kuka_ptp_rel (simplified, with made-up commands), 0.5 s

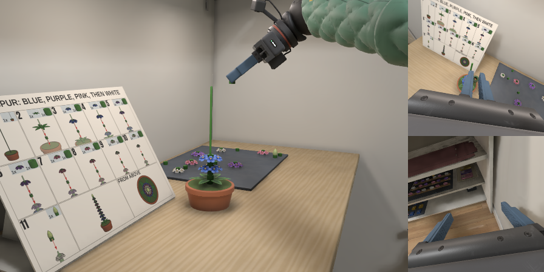R joints -35 -1 1 142 1 -50 -1, 454 -242 565, 84 0 -54, 0 -100 0, 110. L joints 102 58 -87 111 52 -86 -106, 850 369 1056, 71 29 -64, 38 -92 0, 13. Torso joints 480. Base. Camera 492 1173 1082, 46 -87 -18, -88 -47 1

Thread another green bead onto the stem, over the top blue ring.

L: PTP_REL {A1 0.15, A2 0.42, A3 0.45, A4 -2.08, A5 0.29, A6 1.31, A7 -2.29}
L: GRIP(9.6)
